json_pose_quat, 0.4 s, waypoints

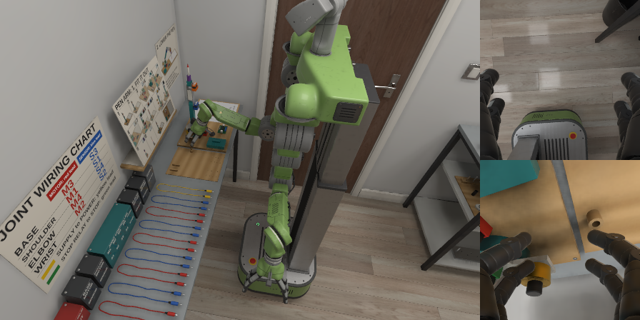R 555 -236 47, 39 -10 -91, 27 96 1, 59, tips 18 -38 146, 18 38 147, -18 38 146, -18 -39 146. L 88 490 22, 3 34 -94, 100 -9 0, 126, tips 18 74 147, 18 -74 147, -18 -74 147, -18 74 147. Base. Camera 157 902 1082, 8 -70 -71, -99 -16 4
{"right": {"position": [0.555, -0.236, 0.047], "rotation": [0.205, 0.134, 0.969, -0.025], "gripper": 0.059, "thumb": [0.018, -0.038, 0.146], "index": [0.018, 0.038, 0.147], "middle": [-0.018, 0.038, 0.146], "ring": [-0.018, -0.039, 0.146]}, "left": {"position": [0.088, 0.490, 0.022], "rotation": [0.120, -0.727, -0.664, -0.128], "gripper": 0.126, "thumb": [0.018, 0.074, 0.147], "index": [0.018, -0.074, 0.147], "middle": [-0.018, -0.074, 0.147], "ring": [-0.018, 0.074, 0.147]}, "base": [0.000, 0.000, 0.000]}

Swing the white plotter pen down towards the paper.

{"right": {"position": [0.575, -0.233, 0.047], "rotation": [0.207, 0.132, 0.969, -0.025], "gripper": 0.060, "ring": [-0.018, -0.038, 0.147]}}
